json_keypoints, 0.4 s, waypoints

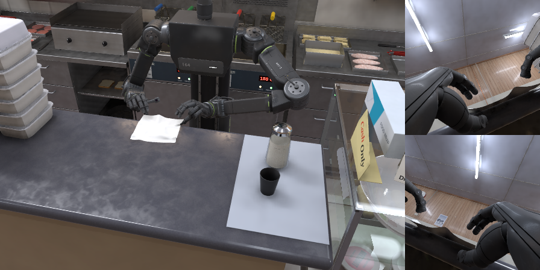R 506 -110 1215, 80 55 -26, 31 0 95, 35, tips 13 15 104, 20 64 105, 5 63 105, -8 34 56, -17 33 50. L 507 13 1217, 80 -54 -27, -32 0 -95, 35, tips 12 -15 104, 20 -63 105, 5 -63 105, -8 -34 56, -18 -33 50. Camera 1473 297 1900, -78 -17 -60, -21 98 1
{"right": {"points": [409.8, -175.4, 1245.7, 497.1, -109.9, 1188.6, 514.1, -109.9, 1241.5], "thumb": [12.6, 15.4, 104.3], "index": [19.8, 63.5, 105.4], "middle": [5.0, 63.4, 105.1], "ring": [-8.4, 33.8, 55.9], "little": [-17.4, 33.0, 50.2]}, "left": {"points": [411.5, 78.1, 1248.8, 498.2, 12.9, 1190.7, 515.7, 12.8, 1243.2], "thumb": [12.5, -15.4, 104.1], "index": [19.7, -63.3, 105.0], "middle": [5.5, -63.4, 104.8], "ring": [-8.2, -33.8, 55.7], "little": [-18.1, -32.6, 50.4]}}

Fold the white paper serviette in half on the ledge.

{"right": {"points": [417.7, -174.2, 1245.0, 505.1, -108.8, 1187.9, 522.0, -108.8, 1240.6], "thumb": [12.8, 15.3, 104.1], "index": [19.7, 63.4, 105.0], "middle": [5.0, 63.0, 104.7], "ring": [-8.5, 33.9, 55.4], "little": [-17.2, 33.1, 49.8]}, "left": {"points": [419.0, 77.7, 1249.3, 505.9, 12.6, 1191.2, 523.3, 12.4, 1243.5], "thumb": [12.6, -15.2, 104.0], "index": [19.7, -62.9, 105.4], "ring": [-9.0, -33.9, 55.2], "little": [-17.1, -32.6, 50.0]}}
